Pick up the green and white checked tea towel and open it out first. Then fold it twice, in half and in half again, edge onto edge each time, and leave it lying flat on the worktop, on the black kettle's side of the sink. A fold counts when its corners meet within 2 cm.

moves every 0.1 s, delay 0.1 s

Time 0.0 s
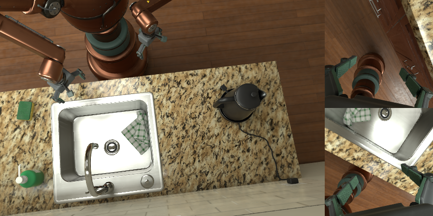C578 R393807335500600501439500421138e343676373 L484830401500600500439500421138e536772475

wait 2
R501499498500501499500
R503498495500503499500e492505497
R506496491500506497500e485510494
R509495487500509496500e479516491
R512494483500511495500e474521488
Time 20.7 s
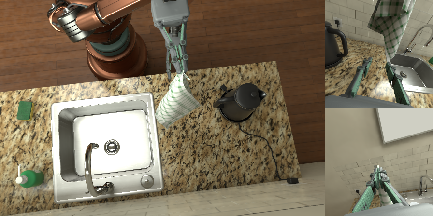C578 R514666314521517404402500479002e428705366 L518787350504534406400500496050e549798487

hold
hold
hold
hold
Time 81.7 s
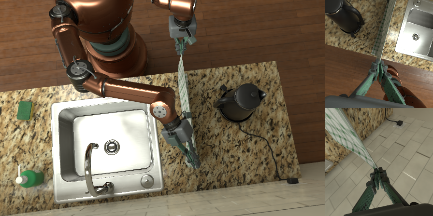C578 R534752250548551429579439510002e423745332 L520753365503598482401500487002e518720460

R464537496501498522500 L462539497e505505501
R464537497501499522500 L463539497
R465539496501499522500 L463539496
R464539495501499521500 L462540496
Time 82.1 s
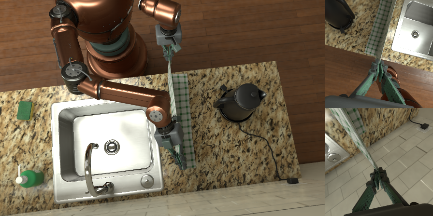C578 R521766248534562430592463512002e418744330 L507768363503598482401500487002e520722461

R463541495501499519500 L461541496
R462542496501499517500 L460541496e497507488
R461543496501500515500 L460542496e495506487
R460545496501500514500 L459542496
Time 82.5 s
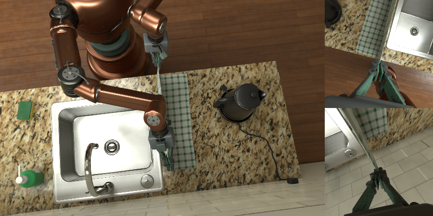C578 R509780246521569431598483513002e414746327 L494781361503598482401500487002e520725458

R460545495501500514500 L459543496
R460545495501500514500 L459542496
R461544495501500514500e483508494 L460542496
R463543496501500513500 L461540497
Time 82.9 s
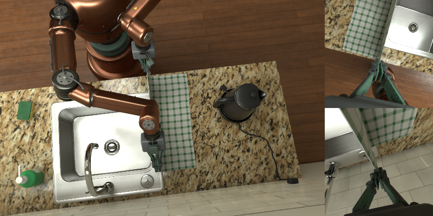C578 R496794244510572431599498513002e407750324 L481795359503598482401500487002e518728453

R465540497502500511500 L463538497
R467537497502501510500 L466535497
R469534496502501508500 L469533497e487509482
R473532497502501507500 L472529497
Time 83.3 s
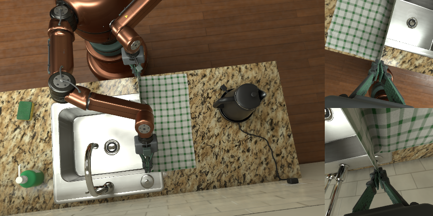C578 R485808243501573432599510513002e402753322 L469808358503598482401500487002e515732446

R481522498 L480520499
R489512499501500503500
L497503501
hold
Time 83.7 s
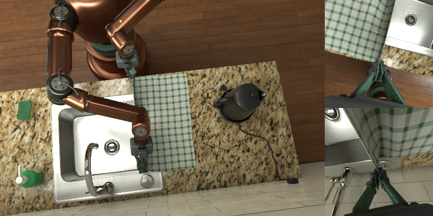C578 R479815242497574433598515513002e399755321 L463814357503598482401500487002e511733442

hold
hold
R500499501
hold
R505494501499500499500 L505494501
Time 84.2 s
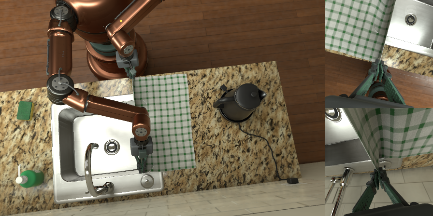C578 R479815242497574433598516513002e399755321 L463814357502598482401500487002e511734442

R512485502499500497500 L513485501501500500500
R520476503498500496500 L521476502
R525470504498500495500 L527471503
R527469504498499494500 L529469504
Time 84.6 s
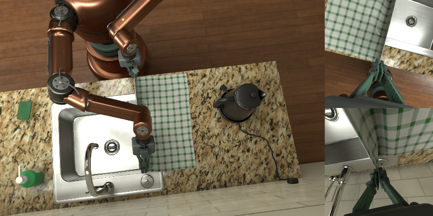C578 R483810242499574432598513513002e400754321 L467810357502598483401500487002e513733444

R529470503498499494500e516490506 L531469503
R532472504498499492500 L535471503e510491516
R537473504497500491500 L540473504
R541476505497500488500 L545476504
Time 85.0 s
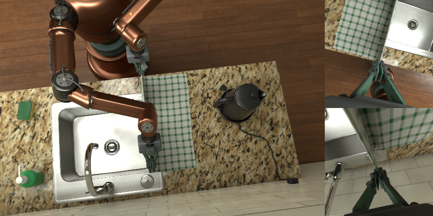C578 R492801244505572431599506513002e405752323 L477800358502599483401500487002e516730449

R545481506497500487500 L547481505
R544490505498500487500 L548490504
R542500505499500488500 L546500504
R540510504500500489500 L544509504
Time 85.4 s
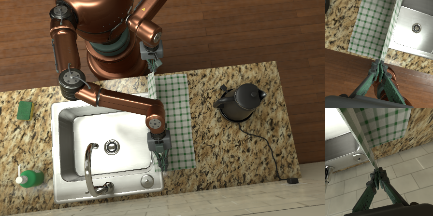C578 R504795245513570430599494513002e412751325 L490795360502599483401500487002e522730455

R538517504500499489500 L541517504e516511511
R535522504500499489500 L538522504
R533525504500499489500 L536525504
R530526504500500490500 L533526504
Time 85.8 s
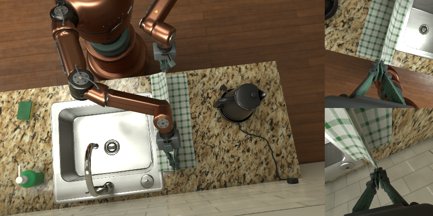C578 R518801247523568430597480513002e419756326 L506800361502599483401500487002e527734459

R528527503500500491500 L530526504
R525527503501500492500 L527527503
R522527502501500493500 L524527503
R520527502501500494500 L522527503
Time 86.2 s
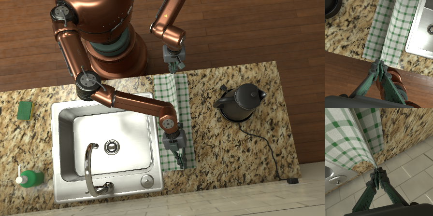C578 R527809248529566430595472513002e424763327 L515807362502599483401500487002e532739461

R519527502501499494500 L520527502e508514502
R518527503501499494500 L519526502e507512503
R515525502500500495500e511516503 L517526502
R512520502500500496500e509512503 L513520502
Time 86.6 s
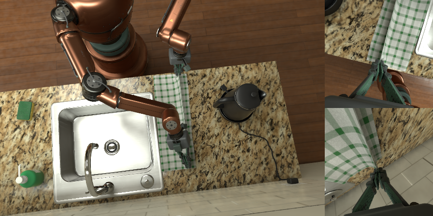C578 R533818248533565431593466512002e428769328 L522816363502599483401500487002e535744462

R507512501e506506503
L503505502
hold
L499500500
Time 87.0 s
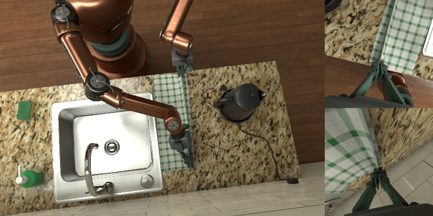C578 R536823249535564431592463512002e431772329 L525822363502599483401500487002e536746463

hold
hold
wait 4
R500499501501500500500
R499499501502500500528 L500500501500500500528
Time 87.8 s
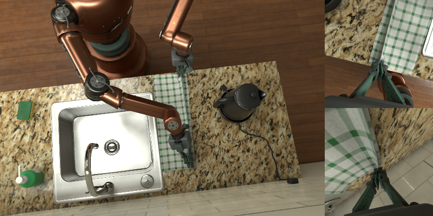C578 R536823249535564431592463512002e431772329 L525822363502599483401500487002e536747463

hold
hold
hold
hold
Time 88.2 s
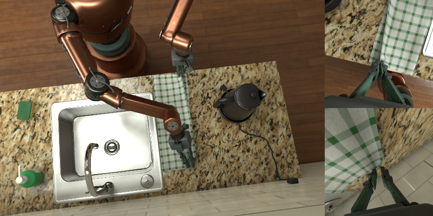C578 R536823249535565433592462512020e431772329 L525822363502599483401500487002e536747463

hold
hold
hold
hold
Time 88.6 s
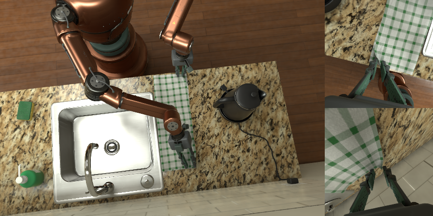C578 R536823249535565433592462512030e431772329 L525822363502599483401500487019e536747463

hold
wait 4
R501497500 L500498502
R502487497 L500492510
R503476497 L501485519500497501500
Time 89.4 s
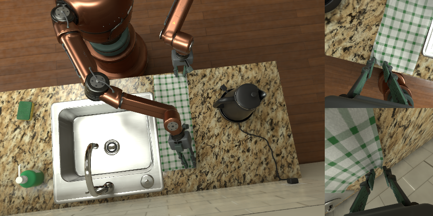C578 R536823249535565433592463512030e431772329 L525822364502599483401500487030e536747463

R501470505505504499500 L502482521503486505500
R497471519510507498500 L502484518505473509500
R493476533514511498500 L503489509508462513500
R490480542516512498500 L503492503509457514500
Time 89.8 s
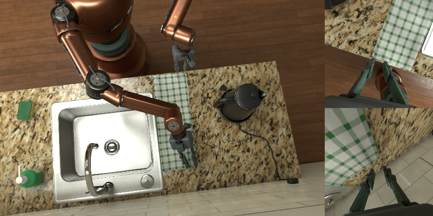C578 R537815250534567434592461508030e432768330 L526817369500599485403496475030e537744468

R489482549516512499500 L502494499509456515500e492497488
R489482553517512499500e493474502 L502494499509455515500
R488483553517513499500e493475503 L502494498508455515500
R488483553517513499500e494478503 L503495498508455515500
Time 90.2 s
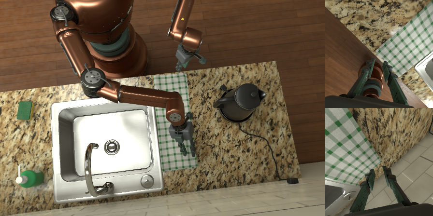C578 R533809264527577443591460489030e430761330 L526815370489599492428486432030e535743465

R488483553517513499500 L502495498508456515500
R487484554517512499500 L503495498509456515500
R486485555517512499500 L502494498509456515500
R484488557517513498500 L502494498508458514500
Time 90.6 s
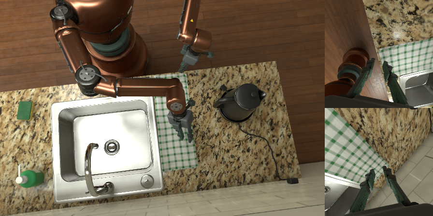C578 R529804281522586455587462469030e427754331 L527813369476597492473485405030e535743463

R481493559517516497500e483487496 L502496499506469510500e501497505
R477500563516520495500e476488494
R473505566516523494500 L500499500
R469510569515524493500
